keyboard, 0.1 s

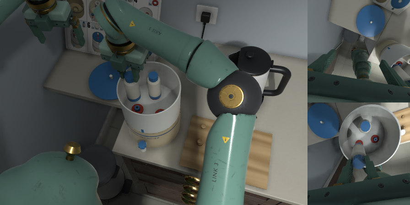R -102 599 438, 0 100 0, 93 0 -36, 29. L -299 567 549, 0 100 0, 99 0 -14, 110. Camera 919, -5 86 50, 100 6 0

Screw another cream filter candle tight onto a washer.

R> f15 x29
